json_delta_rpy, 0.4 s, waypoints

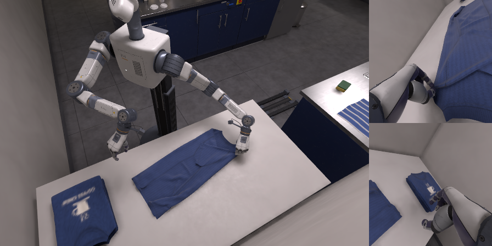R 526 161 257, 8 -1 -100, 99 -12 9, 29, tips 15 16 124, 15 77 126, 7 43 74, -10 41 66, -21 39 60. L 109 687 37, 14 3 -99, -97 -18 -15, 0, tips 16 -39 123, 17 -54 124, 7 -45 63, -10 -43 56, -22 -42 51. Base. Camera 790 669 1183, -52 -27 -81, -47 88 0

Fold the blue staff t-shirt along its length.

{"right": {"position": {"x": 0.3, "y": -0.2, "z": -0.1}, "thumb": {"thumb_x": 0.1, "thumb_y": 0.5, "thumb_z": 0.0}, "index": {"index_x": 0.0, "index_y": 0.2, "index_z": 0.0}, "middle": {"middle_x": 0.0, "middle_y": 0.4, "middle_z": -0.7}, "ring": {"ring_x": 0.0, "ring_y": 0.0, "ring_z": 0.2}, "little": {"little_x": 0.2, "little_y": 0.0, "little_z": 0.0}}, "left": {"position": {"x": -2.6, "y": 4.9, "z": -11.2}, "thumb": {"thumb_x": 1.1, "thumb_y": -8.7, "thumb_z": -3.0}, "index": {"index_x": 1.3, "index_y": 8.1, "index_z": -3.1}, "middle": {"middle_x": 0.0, "middle_y": 0.0, "middle_z": -0.2}, "ring": {"ring_x": -0.5, "ring_y": 0.4, "ring_z": 0.2}, "little": {"little_x": 0.3, "little_y": 0.0, "little_z": 0.0}}}
